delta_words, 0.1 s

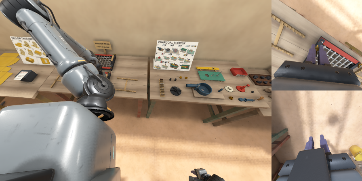R 405 837 -164, 0 100 0, 9 0 -100, 24. L -289 665 483, 1 100 0, -95 1 -30, 13. Base. Head 85 58. Camera 1607, 0 85 53, 100 0 0

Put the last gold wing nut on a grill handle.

R left 1 L left 13 down 14 near 6 ccw 5 close 13 B500500500
